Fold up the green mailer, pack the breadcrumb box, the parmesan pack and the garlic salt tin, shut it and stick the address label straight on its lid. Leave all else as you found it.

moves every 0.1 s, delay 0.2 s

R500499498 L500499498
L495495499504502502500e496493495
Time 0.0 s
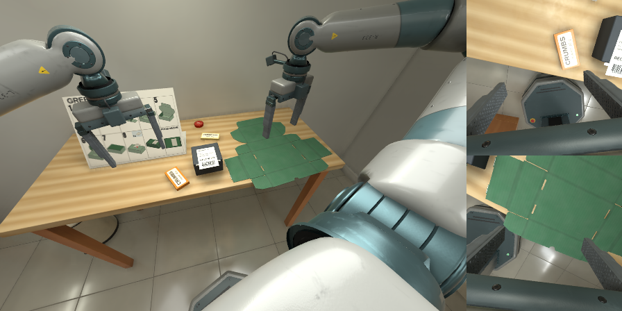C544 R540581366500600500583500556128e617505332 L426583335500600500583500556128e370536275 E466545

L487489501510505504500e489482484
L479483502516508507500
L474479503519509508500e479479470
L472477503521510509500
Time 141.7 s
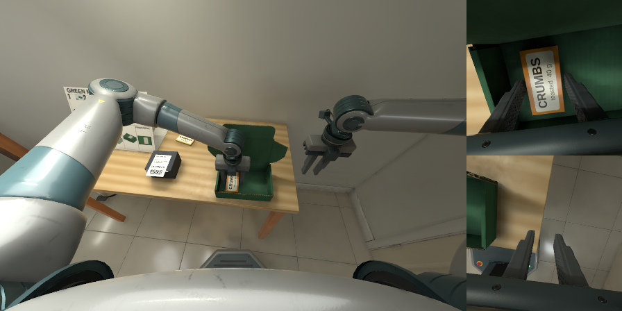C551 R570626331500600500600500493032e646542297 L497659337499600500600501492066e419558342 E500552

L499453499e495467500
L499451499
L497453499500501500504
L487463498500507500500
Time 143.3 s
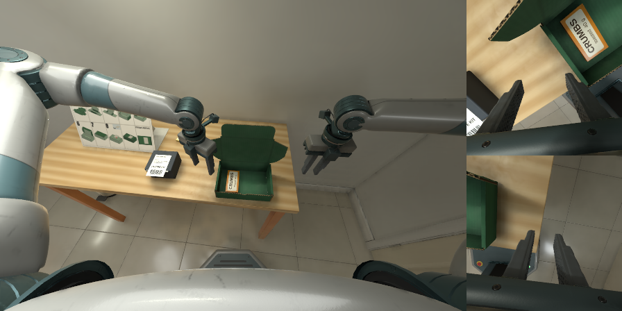C551 R570626331500600500600500493032e646542297 L466632339500600501581500441070e385538330 E500552

L447500515500523501500
L458500523500524501500
L470501534500524501500
L480502542500525500500
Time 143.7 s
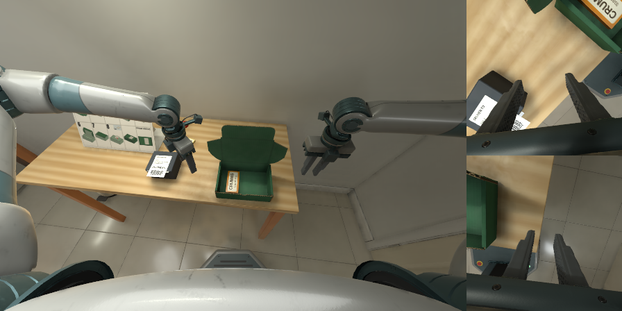C551 R570627331500600500600500493032e646542297 L447633345500600500562500421070e369539319 E500552

L484502547500526500500e507502506
L486502547500526500500
L486502547501526500500
L486502546501526500500
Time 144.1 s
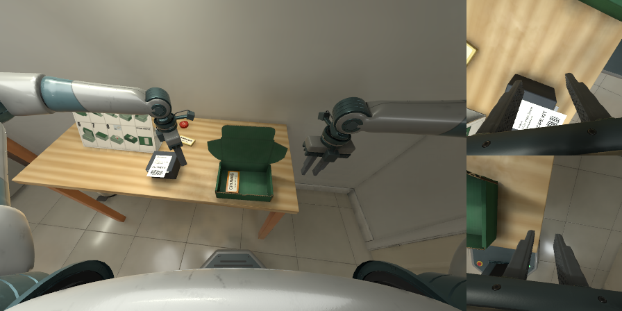C551 R570627331500600500600500493032e646542297 L441634355500600500542500409070e369539318 E500552

L486502547501526500500
L487502548501526500500
L488504548501526500500e519508515
L489511547501524501500
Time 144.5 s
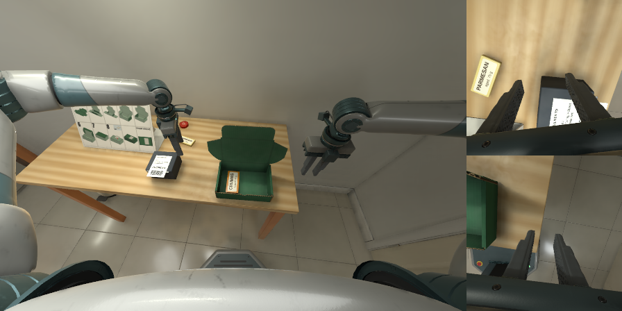C551 R570627331500600500600500493032e646542297 L436635370500600499515499401070e372541321 E500552

L491518545501521501500
L492525543501519500500
L493527543502519500500
L492528543502518500500
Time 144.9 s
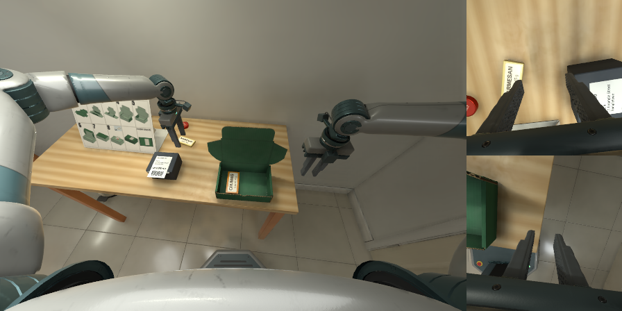C551 R570629331500600500600500493032e646543297 L433639385500600499489499401070e378545326 E500552

L492527541502518500500
L494520530501513500500
hold
hold
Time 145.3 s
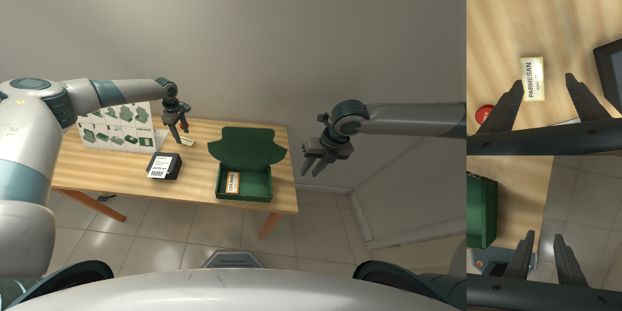C551 R570629331500600500600500493032e646543297 L430648398500600499469499405070e386553330 E500552

hold
hold
hold
hold
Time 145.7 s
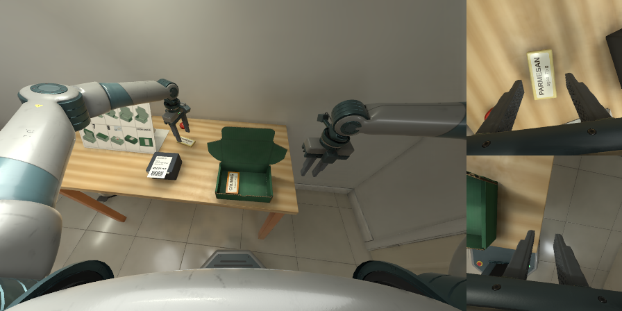C551 R570629331500600500600500493032e646543297 L430651403500600500463500407070e389556332 E500552

hold
hold
L500499499
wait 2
Re499505501 L500507500
L500514500500501500500
L500521500
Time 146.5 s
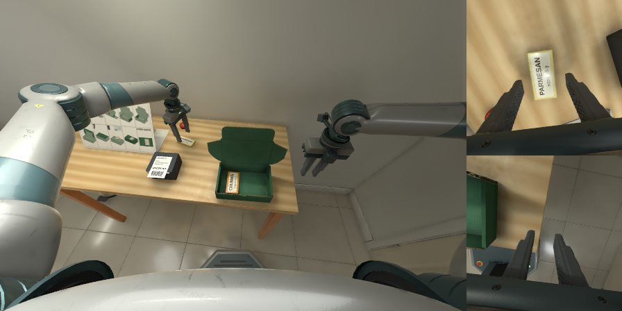C551 R570629331500600500600500493032e646543297 L430651403500600500463500407070e390556332 E500552

L499523501
L499524501501501500500
L499524500
L499517500501501500500
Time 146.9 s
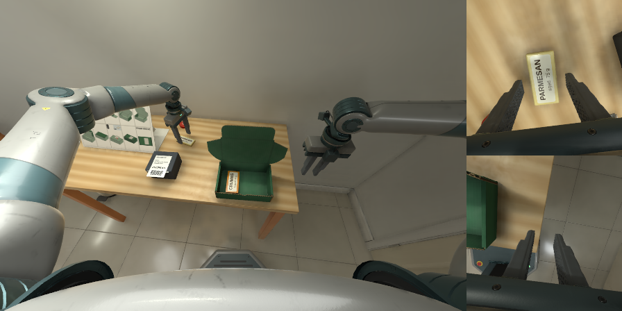C551 R570627331500600500600500493032e646543297 L430657403500600500462500407070e391560333 E500552

L499510499
hold
L500500499500500500495
hold
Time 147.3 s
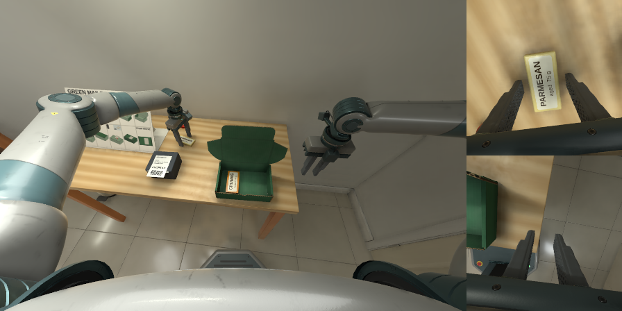C551 R570627331500600500600500493032e646543297 L429661404500600500462500408070e392563333 E500552

L500499499500500500495
hold
L500499498500500500495
hold
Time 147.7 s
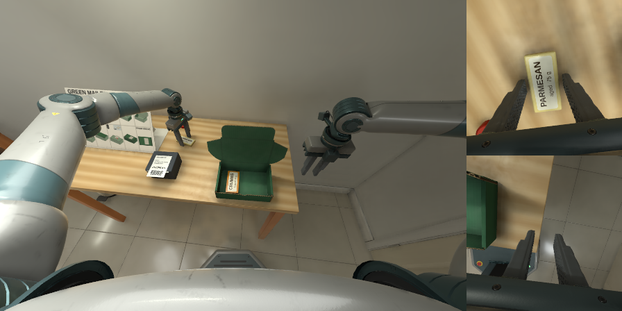C551 R570627331500600500600500493032e646543297 L430661404500600500462500408060e392563333 E500552

L500499499500500500495
L499499499
L499499499500500500495
hold
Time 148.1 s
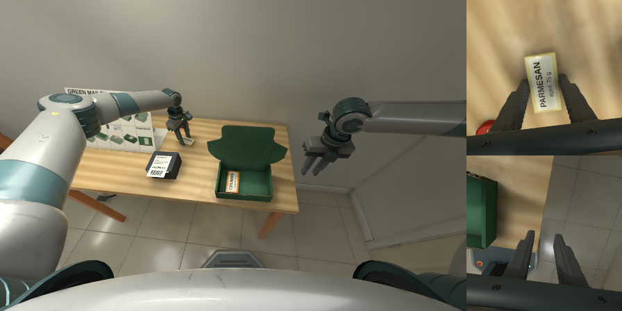C551 R570627331500600500600500493032e646543297 L430661404500600500462500408050e392563333 E500552

L500499499500500500495
L500499499
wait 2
L501488497
L502476495500499500500
L502465494
L502461491500498500500
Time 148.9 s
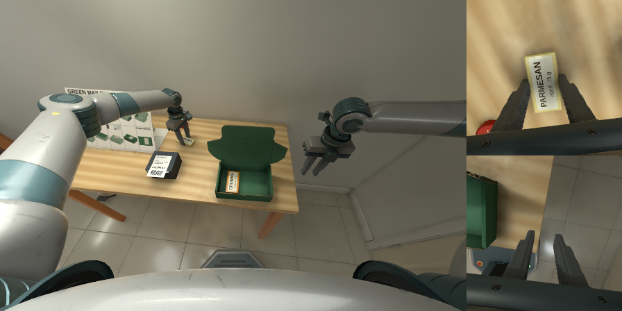C551 R570627331500600500600500493032e646543297 L430660403500600500462500408047e392562332 E500552

L506458481500497500500
L510457469500495500500
L514455459500494500500
L515456453499494500500e477472487
